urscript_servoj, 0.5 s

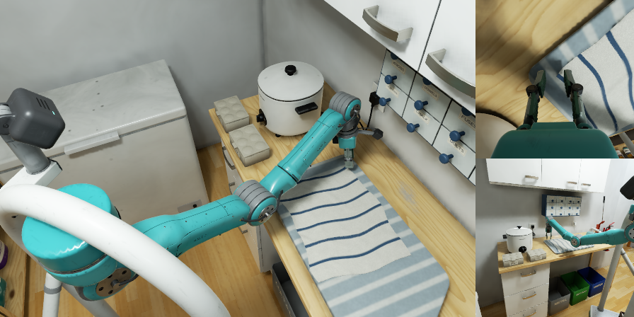R joints 25 59 56 -9 -108 -128, 1017 -372 962, 4 -18 -98, -99 -17 -1, 33. Camera 133 -453 1907, 59 35 -73, 42 -90 -9
servoj([0.4363, 1.0304, 0.9705, -0.1567, -1.8831, -2.2353])
rq_move(167)

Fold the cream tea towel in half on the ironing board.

servoj([0.4401, 0.9995, 0.9897, -0.1209, -1.9022, -2.2264])
